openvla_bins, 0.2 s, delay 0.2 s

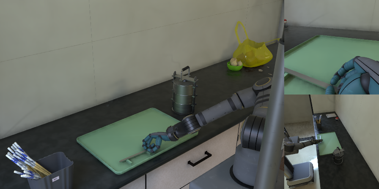R 20 236 1387, -54 84 -10, -64 -33 69, 0, tips 15 35 90, 14 55 92, 5 36 62. Base. Camera 819, -1 -90 -43

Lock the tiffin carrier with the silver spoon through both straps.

127 127 128 128 128 128 1 128 128 128 128 128 128 128 128 126 128 128 128
